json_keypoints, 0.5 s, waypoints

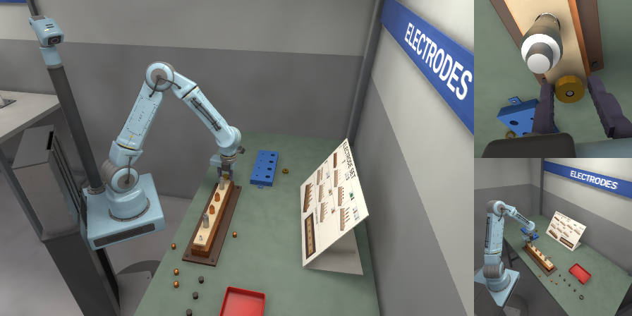R 475 -94 951, 0 0 -100, -72 69 0, 37. Base. Camera 129 -1042 1734, 31 77 -56, 92 -38 -1
{"arm": {"points": [474.9, -93.5, 1070.7, 495.6, -113.8, 950.8, 454.2, -74.1, 950.7]}, "base": [0.0, 0.0, 0.000]}

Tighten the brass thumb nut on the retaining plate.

{"arm": {"points": [478.9, -76.7, 1070.7, 506.1, -67.5, 950.7, 451.9, -86.2, 950.7]}}
